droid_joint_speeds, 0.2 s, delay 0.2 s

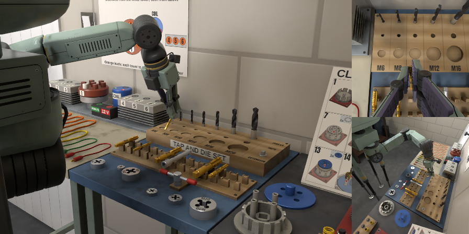R joints -74 104 73 113 87 82 -43, 739 109 123, 42 0 -91, 1 -100 0, 5. Torso joints 618. Base. Camera -40 -521 416, 75 59 -30, 62 -78 1

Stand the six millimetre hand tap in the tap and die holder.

[-0.24, -0.31, 0.06, 0.03, 0.61, -0.58, 0.16, 1.00, 0.000, 0.000, 0.000, 0.00]
